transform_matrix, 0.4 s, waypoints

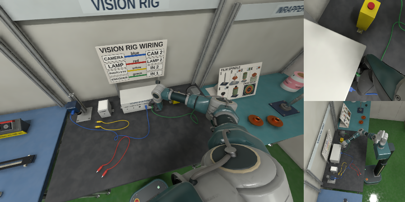R 567 -270 42, 41 52 -75, -26 -72 -64, 0, tips 17 36 106, 19 56 108, 7 45 63, -10 43 56, -22 42 51. Base. Camera 119 -41 712, 57 -30 -77, -47 -88 0
matrix: 0.874 -0.263 0.408 0.567 -0.460 -0.720 0.520 -0.270 0.157 -0.642 -0.750 0.042; gripper: 0.000; thumb: 0.017 0.036 0.106; index: 0.019 0.056 0.108; middle: 0.007 0.045 0.063; ring: -0.010 0.043 0.056; little: -0.022 0.042 0.051
base: 0.000 0.000 0.000

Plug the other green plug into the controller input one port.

matrix: 0.874 -0.260 0.411 0.564 -0.459 -0.720 0.521 -0.269 0.160 -0.644 -0.748 0.043; thumb: 0.021 0.051 0.098; index: 0.022 0.041 0.098; middle: 0.007 0.045 0.064
